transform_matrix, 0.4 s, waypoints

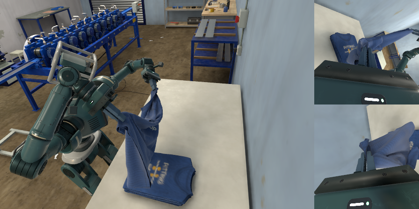R 429 -279 1392, 70 0 -71, -71 -2 -70, 5. L 400 181 1231, 45 -82 -36, -51 -57 64, 3. Base. Camera 718 -745 1817, -26 77 -58, 96 27 -7
right matrix: 0.015 -0.709 0.705 0.429 -1.000 -0.018 0.004 -0.279 0.009 -0.705 -0.710 1.392; gripper: 0.005
left matrix: 0.728 -0.514 0.453 0.400 0.106 -0.569 -0.816 0.181 0.677 0.642 -0.359 1.231; gripper: 0.003
base: 0.000 0.000 0.000

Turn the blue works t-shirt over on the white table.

right matrix: -0.001 -0.709 0.705 0.423 -1.000 0.004 0.002 -0.285 -0.004 -0.705 -0.709 1.394; gripper: 0.000
left matrix: 0.680 -0.573 0.456 0.401 0.092 -0.551 -0.829 0.181 0.727 0.606 -0.322 1.230; gripper: 0.000
